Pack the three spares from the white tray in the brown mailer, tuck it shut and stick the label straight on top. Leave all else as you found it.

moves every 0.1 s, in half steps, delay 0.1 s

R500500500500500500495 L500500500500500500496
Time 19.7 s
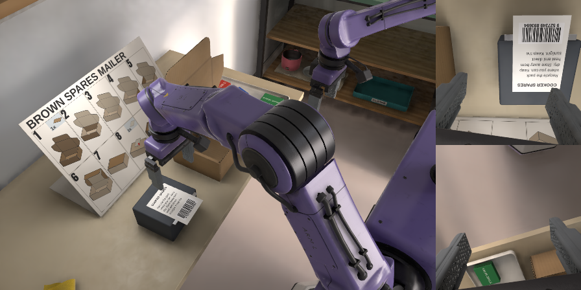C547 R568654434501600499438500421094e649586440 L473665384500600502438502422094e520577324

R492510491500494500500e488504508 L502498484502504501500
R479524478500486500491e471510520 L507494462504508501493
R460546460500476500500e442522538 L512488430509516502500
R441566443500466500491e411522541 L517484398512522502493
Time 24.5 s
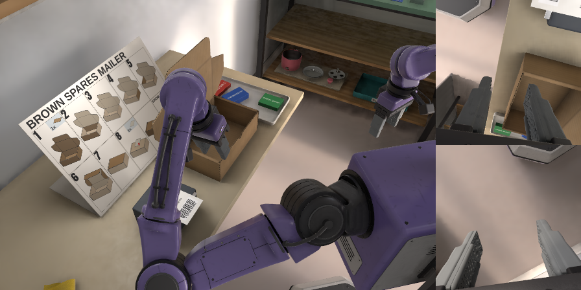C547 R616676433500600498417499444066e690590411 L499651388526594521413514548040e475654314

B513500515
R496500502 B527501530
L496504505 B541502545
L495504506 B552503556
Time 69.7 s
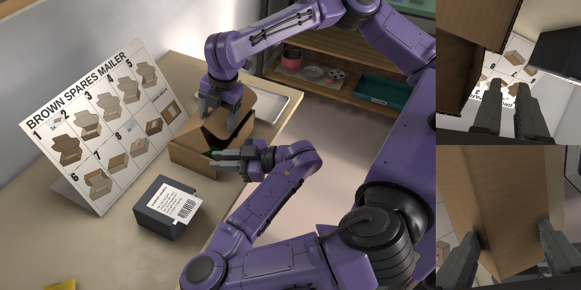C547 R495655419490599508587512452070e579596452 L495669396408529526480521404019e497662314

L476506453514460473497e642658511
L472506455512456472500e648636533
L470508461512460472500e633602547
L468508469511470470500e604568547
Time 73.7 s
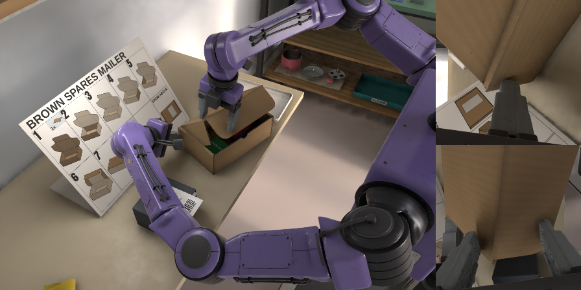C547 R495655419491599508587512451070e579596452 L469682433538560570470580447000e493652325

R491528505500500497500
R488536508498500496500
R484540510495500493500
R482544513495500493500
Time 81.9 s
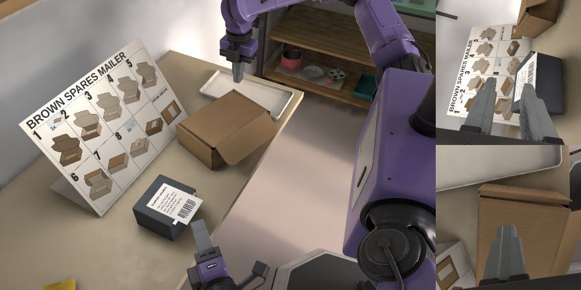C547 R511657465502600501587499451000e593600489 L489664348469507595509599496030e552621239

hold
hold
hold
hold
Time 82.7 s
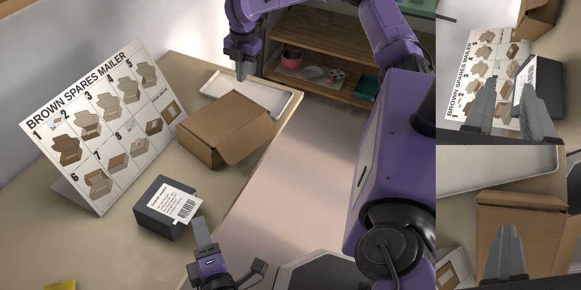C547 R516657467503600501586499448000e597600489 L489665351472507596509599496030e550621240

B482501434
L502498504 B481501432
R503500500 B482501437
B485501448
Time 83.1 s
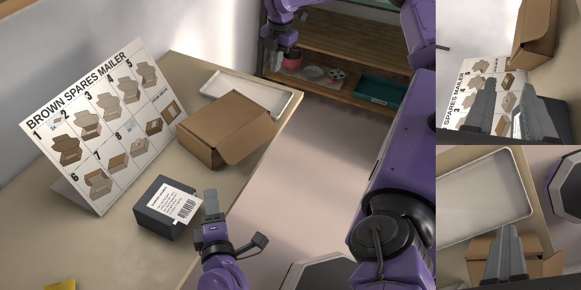C547 R543657479502600501575499434000e625600486 L496664370489507599508599494030e536621248

R498500499 B490500464
L498502499
R493500499 L497502498
hold
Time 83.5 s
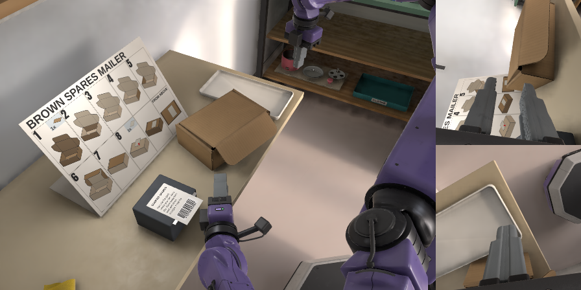C547 R557657482502600501569499428000e643600481 L501664378498507600508600494030e528621255

hold
hold
hold
hold
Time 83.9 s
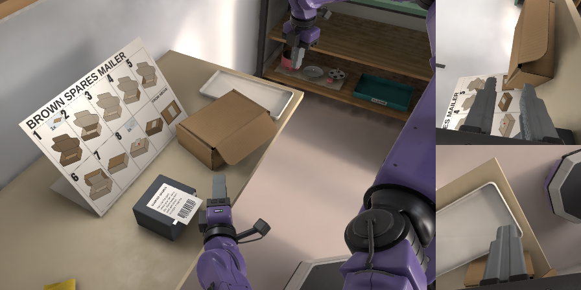C547 R556657482502600501569499428000e642600482 L500664377498506600508599494030e529621254

hold
hold
hold
R497502498501504506500 L505496504502506507504
R491502495501510511514 L509494507504514514503
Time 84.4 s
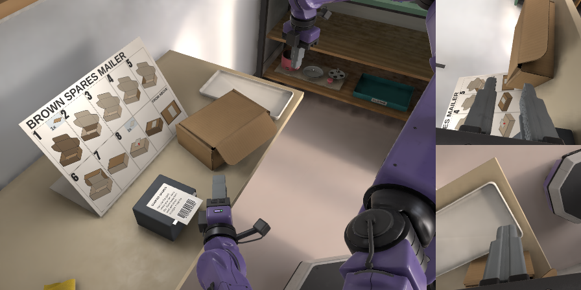C547 R556657482503600501569499428000e642600482 L500664377498507600508599494030e529621254

R486504492501516518507 L514490514508524522500
R483506489500520526497 L520486516510530529500
R480508489500524528500 L523484519511534532500
R479508488501524531505 L525484520511536534504
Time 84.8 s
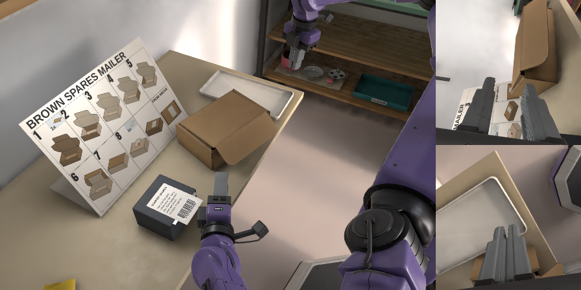C547 R554657481495600501564504424005e644601482 L502663379507503600498600497033e526622255

R479506488501526531500 L525484520510538536500
R479506488501524531503 L525486520510538536500
R479506488501526531500 L525488520509538537500
R480506489501526531503 L525490520509538537504
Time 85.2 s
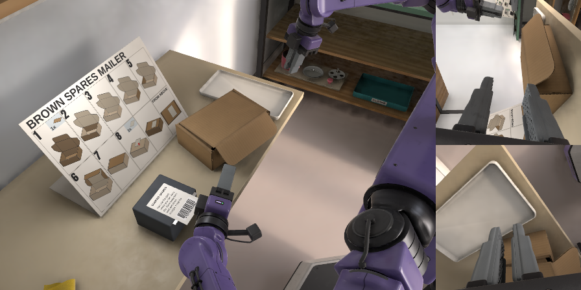C547 R551658480479598503552514416013e650604483 L506661381526501597480598504037e522626258

R480506489501526531500 L525490520507538536500
R480504489501524531500 L525490520507536536500
R480504489501524531500 L525492520506536538500
R480504489501524531505 L525492520504536539505
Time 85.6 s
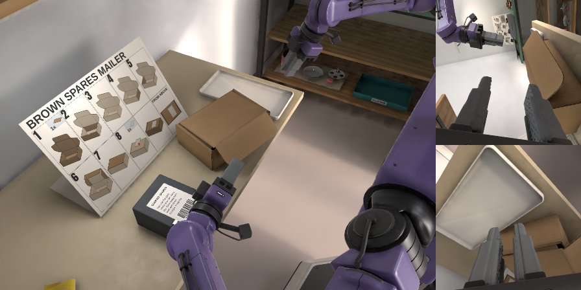C547 R549659478465593508537522410016e654607483 L510659384544504590463592514041e516631262

R480506489501526531500 L525494520502536540500
R479506491501526531503 L524496521500534541500
R479506491501526531500 L524498521500532541500
R479504491502526532503 L523498523499532543505
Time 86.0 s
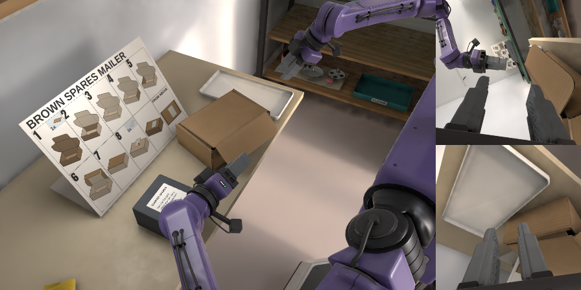C547 R546659477451586514521527406024e658610483 L514659387558513580449582524046e511634268

R482504491502524532500 L523500523498530544500
R482502491501524531500 L523500523495526545503
R485502490502522530500 L521502525494524546500e472510542
R485502490502520527500 L520504526495522547503e472508544
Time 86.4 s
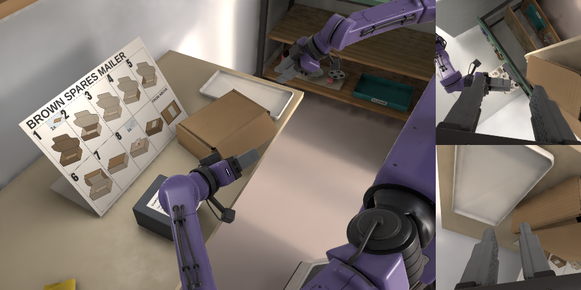C547 R544660476440577522503530405027e659612483 L517659391566528570436569533054e507636274

R491500493501514518500 L520506529494520549500e474508543
R492500497501508511505e498510503 L519508531493516551503
R497500498499504504500 L519508531493514551500
R500500500500502503497 L519508531492512552503
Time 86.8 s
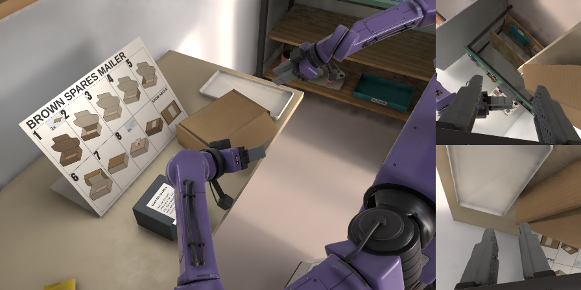C547 R542660475434570528491530405032e658613483 L520660395564546561424553539060e502638280

L518510532492508552500
R500500500500500500500 L517512534492504552504
R500500500 L517514534492502552500
L517516534492500552503
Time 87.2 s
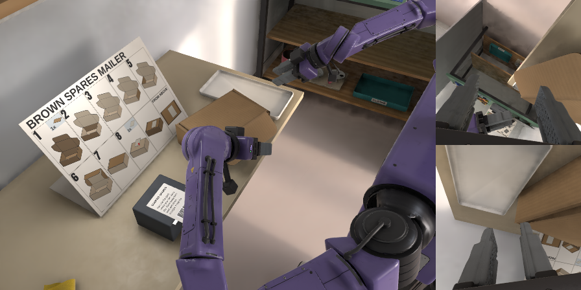C547 R542660475433569529490530405029e659614483 L523662399552565556415532541067e499637287

L515516535493498553500
L515516535493496553503
L514518537496496553500
L513518536496496553503e482486568
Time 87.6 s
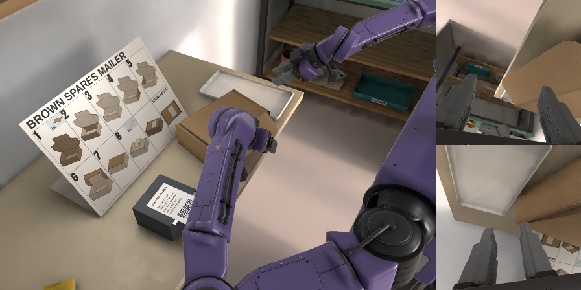C547 R542660475434569528490530405029e658614483 L525665405532579552409510540073e495634295

L513518536498498554500e484486572
L511518534499498553503e487488574
L511518534500500554500e490486577
L511520532502500552503e495486577
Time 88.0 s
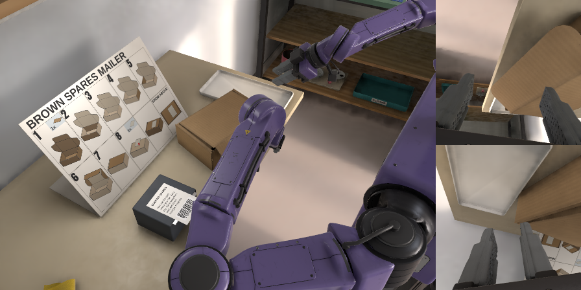C547 R542660475434569529490530405029e658613484 L527668410508586551409485539079e493632306

L511518532503502554500e498486580
Re500504500 L512518530503502554500e501490580
L510516529506504553500
L510516529506504553504
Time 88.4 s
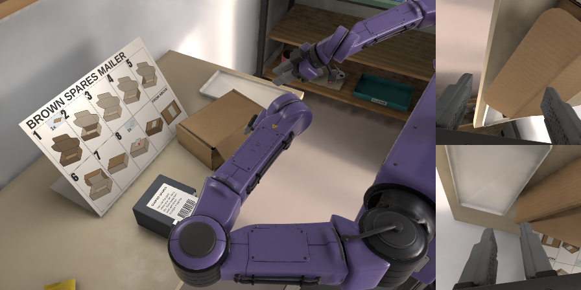C547 R542660475434569529490530405029e658613484 L528671415484584552417460539082e492630318

L510514526507506552500
L510514526507508552500
L508512525510510552500e512504566
L508512525510512552504e514510562
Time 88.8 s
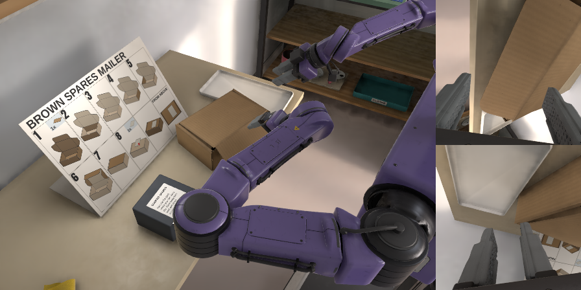C547 R542660475434569529490530405029e658614484 L530673419463575555433438540086e493628330

Re500502500 L508512525510512552500e517514559
L510512523510512549500e518510558
Re500498500 L508508516507508536500e513510541
hold
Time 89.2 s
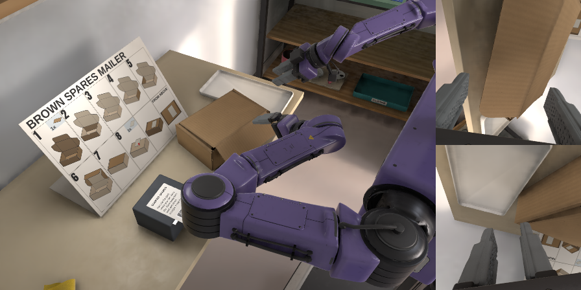C547 R542660475434569528490530405029e658614484 L530675423448560561455420540090e495630339

hold
hold
L500500500
hold
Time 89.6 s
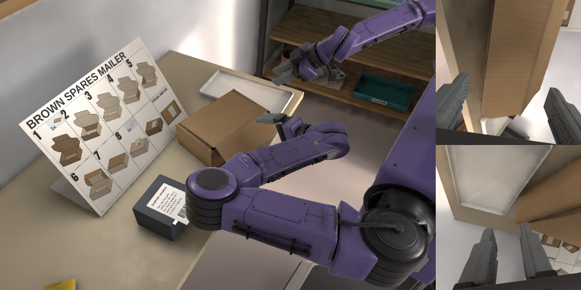C547 R542660475434569528490530405029e658614484 L531676424444554563463416539090e496631342

L499500502
L494504508
L485508516
L473514527
L467518535
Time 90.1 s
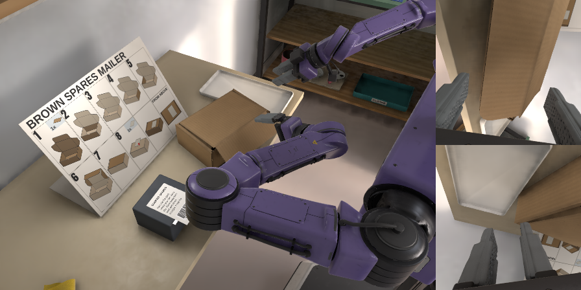C547 R542660475434569528490530405029e658614484 L530677426444554563463416539090e496631342

L469510536
L472496532
L482476519e500490497
L491460508e498488496
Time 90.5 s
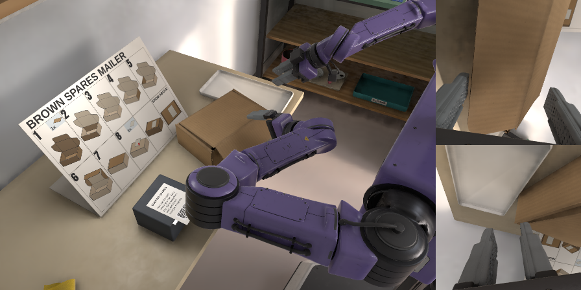C547 R542660475434569528490530405029e658614484 L525678431444554563463416539090e496630342

L496452502
L499446502
L499446502
L500446503
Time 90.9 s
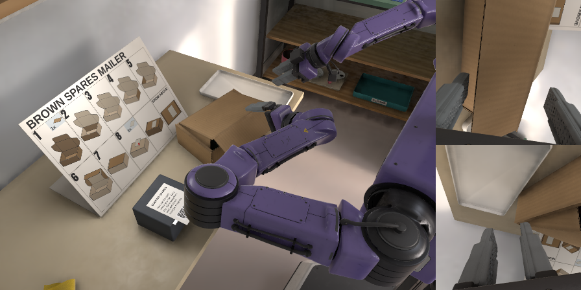C547 R542660475434569528490530405029e658613484 L524671432444554563463416539090e496627341

L500460500
L500476500
hold
hold
